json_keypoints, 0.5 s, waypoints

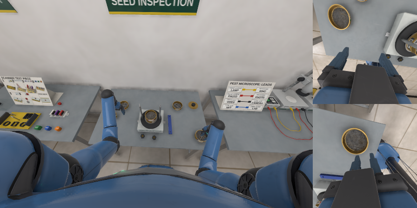R 403 -366 882, 0 1 -100, -92 -38 0, 30. L 530 351 982, 0 0 -100, 0 -100 0, 94. Base. Camera 103 4 1722, 58 4 -81, 6 -100 0
{"right": {"points": [403.4, -367.5, 1001.5, 426.6, -356.6, 881.7, 380.3, -375.7, 881.4]}, "left": {"points": [530.1, 351.1, 1101.5, 530.1, 294.1, 981.6, 530.1, 408.1, 981.5]}, "base": [0.0, 0.0, 0.000]}

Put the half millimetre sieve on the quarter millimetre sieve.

{"right": {"points": [400.2, -399.7, 932.8, 421.1, -390.9, 812.7, 378.9, -408.1, 812.8]}, "left": {"points": [530.4, 351.1, 1101.3, 530.4, 294.1, 981.3, 530.4, 408.1, 981.3]}, "base": [-0.1, 0.0, 0.000]}
